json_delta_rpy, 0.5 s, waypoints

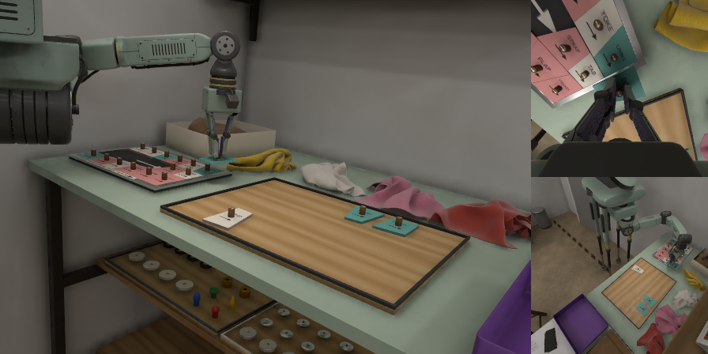R 668 179 83, 0 0 -100, 98 -21 0, 11. Base. Camera 97 -746 319, 60 76 -26, 80 -60 9

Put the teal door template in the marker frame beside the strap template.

{"arm": {"position": {"x": -78.2, "y": 105.6, "z": -6.8}, "rotation": {"roll": -0.1, "pitch": 0.1, "yaw": 0.6}, "grip": 0.06}}
